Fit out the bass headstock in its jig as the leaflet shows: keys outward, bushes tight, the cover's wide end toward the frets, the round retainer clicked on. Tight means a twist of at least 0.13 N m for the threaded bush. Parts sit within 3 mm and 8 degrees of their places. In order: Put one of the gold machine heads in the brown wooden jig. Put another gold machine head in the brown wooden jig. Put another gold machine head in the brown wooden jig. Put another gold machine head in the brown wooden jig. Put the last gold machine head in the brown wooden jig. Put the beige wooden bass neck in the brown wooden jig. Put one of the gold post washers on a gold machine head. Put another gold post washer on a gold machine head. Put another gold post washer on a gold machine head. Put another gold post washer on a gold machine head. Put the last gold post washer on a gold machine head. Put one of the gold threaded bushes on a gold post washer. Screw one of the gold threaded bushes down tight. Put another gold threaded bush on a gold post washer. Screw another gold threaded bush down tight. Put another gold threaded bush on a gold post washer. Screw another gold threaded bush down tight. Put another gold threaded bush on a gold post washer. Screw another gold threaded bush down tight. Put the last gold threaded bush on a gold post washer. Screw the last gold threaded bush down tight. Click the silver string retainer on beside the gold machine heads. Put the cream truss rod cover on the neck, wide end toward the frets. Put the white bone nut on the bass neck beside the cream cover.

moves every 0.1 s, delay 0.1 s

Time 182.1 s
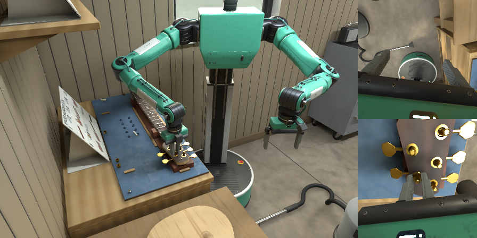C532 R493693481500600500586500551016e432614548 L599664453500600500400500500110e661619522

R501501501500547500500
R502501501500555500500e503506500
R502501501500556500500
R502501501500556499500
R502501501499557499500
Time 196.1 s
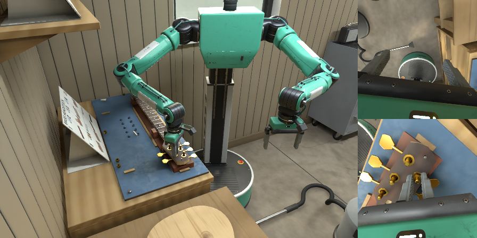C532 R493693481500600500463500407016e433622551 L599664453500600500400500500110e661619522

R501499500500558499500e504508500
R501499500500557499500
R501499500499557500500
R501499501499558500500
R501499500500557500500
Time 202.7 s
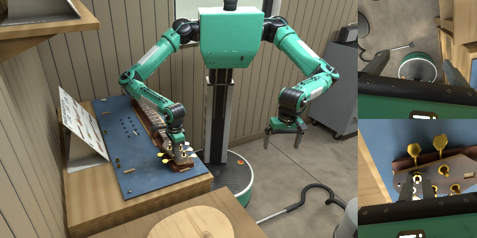C532 R493693481499600500470500595018e438635556 L599664453500600500400500500110e661619522

R500499501500506500500
hold
hold
R500499501500500500515
R500499501500500500508
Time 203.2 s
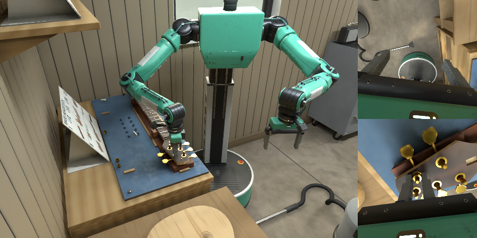C532 R493693481500600500488500599018e438636556 L599664453500600500400500500110e661619522

hold
R501499501
R501491501
R501478501e497491495
R495472501500494500500
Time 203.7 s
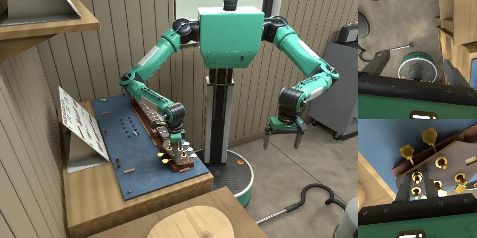C532 R493692481500600501488499599026e438636556 L599664453500600500400500500110e661619522

R486474501500483500500
R478483500500474500500
R472492500500468500500
R470498500500465500500
R469499499500464500500
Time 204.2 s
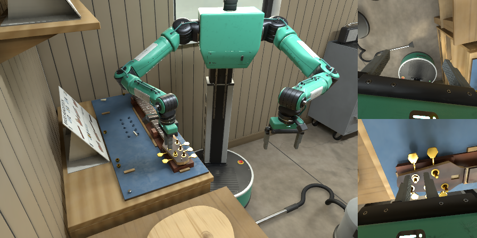C532 R486682481500600500460500592026e431628558 L599664453500600500400500500110e661619522

R468499499500464501503
R469499500500464501500
R469499500500464500500e490487507
R469498500500464500500e491487506
R469498500500464500500e493490505
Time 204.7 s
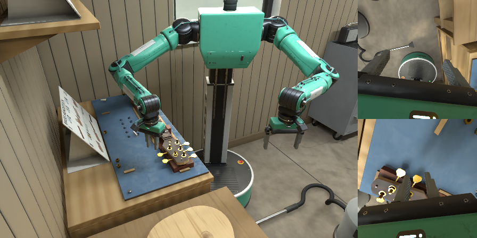C532 R466682479500600500408500539029e424621563 L599664453500600500400500500110e661619522

R470499500500463500500e494492505
R469499500500464501500
R469499500499464501500
R470498499499464500500
R470498500500464500500
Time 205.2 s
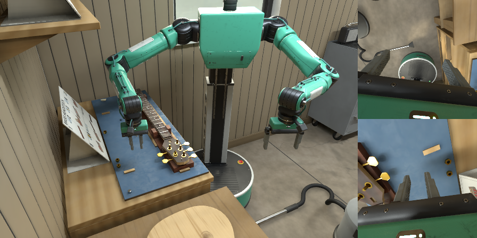C532 R450682478500600500402500479029e420616567 L599664453500600500400500500110e661619522

R469498500500464501500
R469499500500463501500
R472502500500466501500
R475508500500471500500
R482517500500479500500
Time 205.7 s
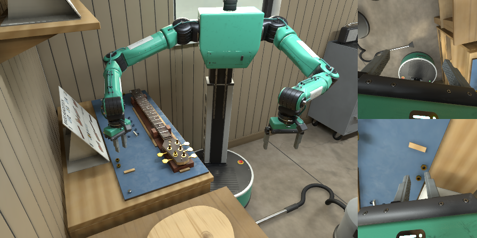C532 R432683477500600500443500418029e418613569 L599664453500600500400500500110e661619522

R492527500499489501500
R498530501499495501500e507511492
R501526501e507509492
R501517501
R502507502
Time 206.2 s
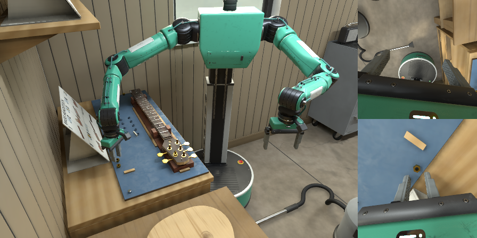C532 R426696477500600500461500408029e420617567 L599664453500600500400500500110e661619522

R501500502
R501498501
hold
hold
hold
hold
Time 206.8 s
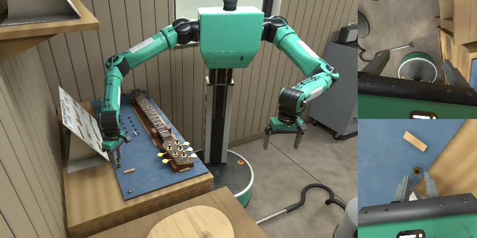C532 R426698477500600499461500408029e421618567 L599664453500600500400500500110e661619522

R502498501
hold
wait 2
R501507500500502500500
R502516500500504500500
R502517500500504500500
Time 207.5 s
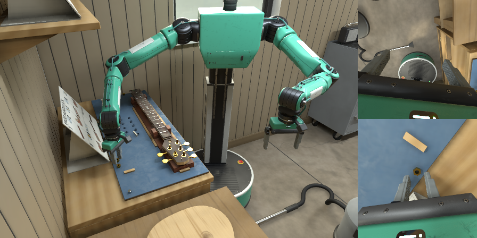C532 R427699477500600499461500408029e421618567 L599664453500600500400500500110e661619522

R501512501
R502507502
hold
hold
R500498501500500500471
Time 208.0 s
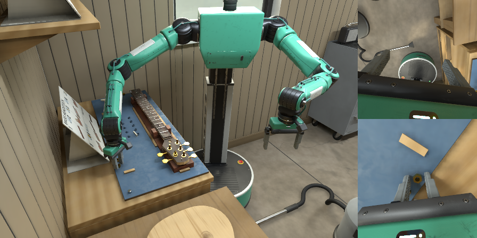C532 R427706477500600500457500410029e423621566 L599664453500600500400500500110e661619522

hold
hold
hold
R501496501
R501486501
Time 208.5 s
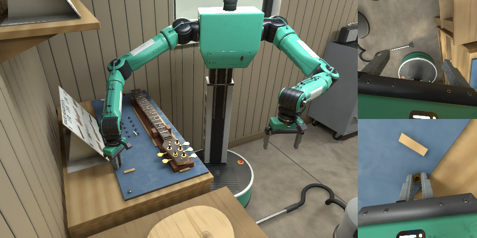C532 R427706477501600500457500410016e423621566 L599664453500600500400500500110e661619522

R501475501
R501472501
R501477501
R501486501
R501495501
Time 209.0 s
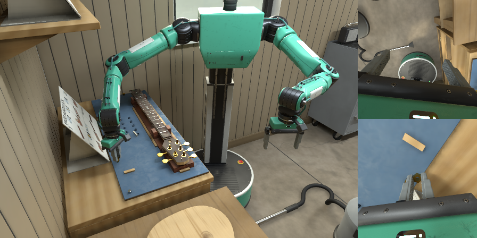C532 R427695477500600500457500410016e420617567 L599664453500600500400500500110e661619522

hold
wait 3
R502499502
hold
hold
hold
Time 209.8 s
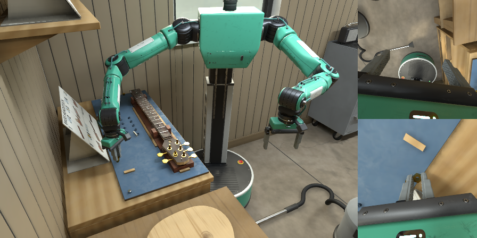C532 R427695477501600500457500410016e420617568 L599664453500600500400500500110e661619522

R501485501
R502473502500498500500
R508468504500491500500
R516471505500483500500
R523482506500474500500e498492499
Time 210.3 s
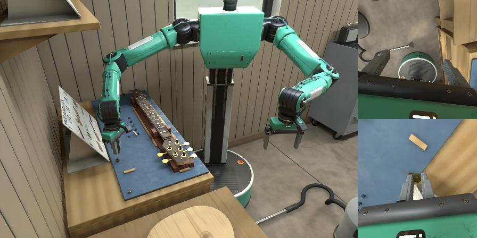C532 R428686477501600500462500407016e418614569 L599664453500600500400500500110e661619522

R527494508500469500500
R529498508500467500500
R529499508500466500500
R530499508500466500500
R530499509500466500500
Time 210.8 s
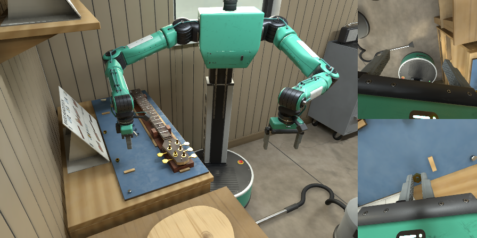C532 R444682481500600500525500403016e417611570 L599664453500600500400500500110e661619522

R529499508500467500500
R529499508500467500500
R529499508500467500500
R529498508500467500500e504500491
R529498509500466500500
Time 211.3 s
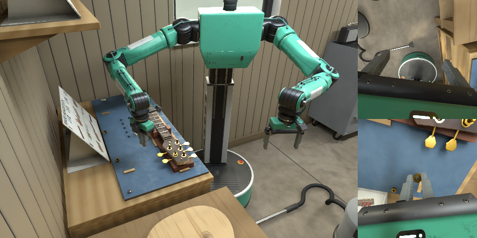C532 R459682486500600500578500438016e418612569 L599664453500600500400500500110e661619522

R528499509500467500500
R529499508500467500500
R529499508500467500500
R529499508500467500500
R528499508500467500500
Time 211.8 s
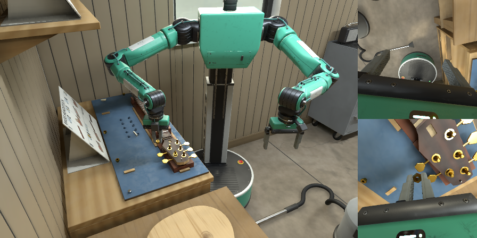C532 R473682490500600500600500490016e420613565 L599664453500600500400500500110e661619522

R527499508500470500500
R522499507500475500500
R516502505500482500500
R510506503500490500500
R504505502500496500500
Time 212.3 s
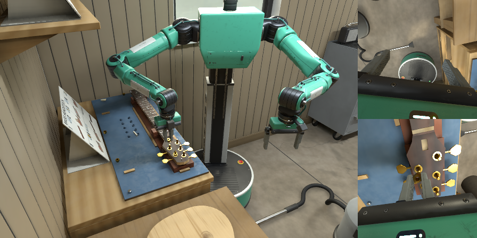C532 R486683493500600501591500541016e423615561 L599664453500600500400500500110e661619522

R501501501
hold
R501499501500500500500
Re501496496
Re500487493
Re499478490
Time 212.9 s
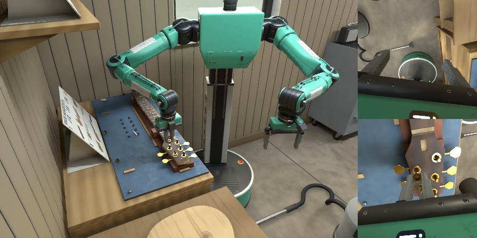C532 R486684493500600501590500543016e423615560 L599664453500600500400500500110e661619522

Re499474489
Re500474489
Re502477489
Re503477489
Re504475488
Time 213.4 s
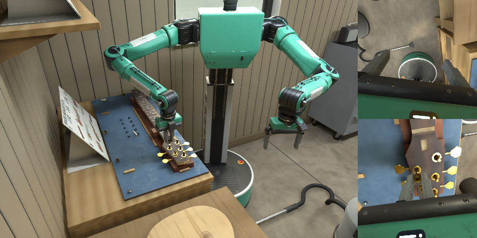C532 R486684493500600501590500543016e423601556 L599664453500600500400500500110e661619522

Re505475488
Re507475487
Re508472486
Re509472487
Re512473486
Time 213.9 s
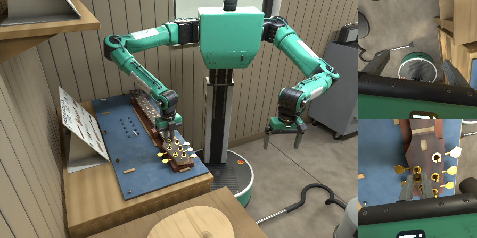C532 R486684493500600500590500543016e425587550 L599664453500600500400500500110e661619522

R501499502e515467483
Re517470483
Re516476486
R500498501
hold
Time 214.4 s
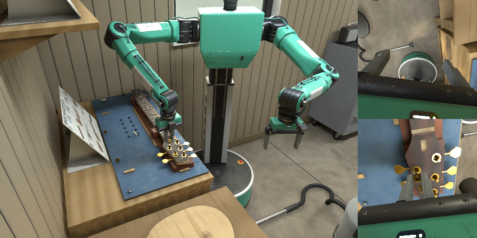C532 R486684493500600500590500543016e432572544 L599664453500600500400500500110e661619522

hold
hold
hold
R502501500500493500500
R502504500500487500500e499512499
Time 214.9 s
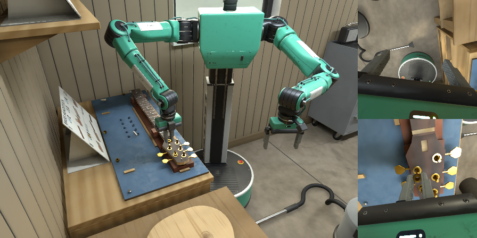C532 R486684493500600501590500543016e432571544 L599664453500600500400500500110e661619522

R501505501500488500500e497515501
R500504501500492500500e497514501
R500504501500495500500e499513499
R501506500e499512499
R501509501499500500500e500513499
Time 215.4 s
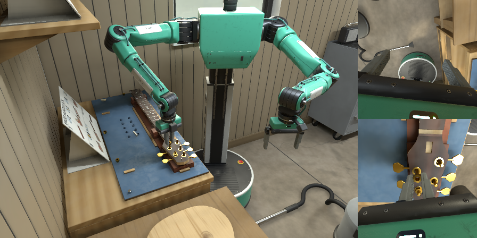C532 R486687493500600501581499558016e430577544 L599664453500600500400500500110e661619522

R500511501e501514498
R500509501e501513498
R500506501e500512499
R500505501e500512500
R501504501e501509498
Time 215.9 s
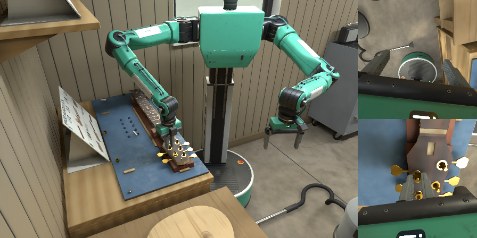C532 R486692493500600501581499559016e430583545 L599664453500600500400500500110e661618523

Re502506497
hold
hold
hold
R501503501500525500500
